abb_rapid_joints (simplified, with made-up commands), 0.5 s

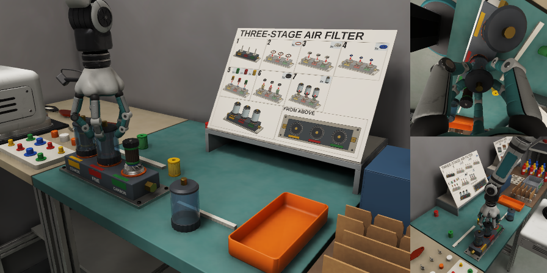R joints -13 18 141 0 21 45, 381 76 129, 0 0 -100, 85 -53 0, 51, tips 0 -34 147, 33 -10 146, 20 28 147, -20 26 146, -31 -10 146. Torso joints 805. Base. Camera -79 -615 391, 72 61 -33, 64 -77 -3
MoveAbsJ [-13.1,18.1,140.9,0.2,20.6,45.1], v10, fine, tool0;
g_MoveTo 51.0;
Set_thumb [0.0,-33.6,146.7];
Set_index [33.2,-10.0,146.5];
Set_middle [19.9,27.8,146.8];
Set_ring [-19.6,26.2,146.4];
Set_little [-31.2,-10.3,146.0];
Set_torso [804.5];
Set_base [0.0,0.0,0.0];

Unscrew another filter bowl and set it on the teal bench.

MoveAbsJ [-13.2,18.1,140.8,0.1,21.1,-13.5], v10, fine, tool0;
g_MoveTo 33.7;
Set_thumb [0.0,-15.6,139.7];
Set_index [8.2,-3.0,135.5];
Set_middle [5.9,7.8,135.8];
Set_ring [-4.5,8.6,135.9];
Set_little [-8.2,-2.3,136.0];
Set_base [0.2,-0.1,0.0];
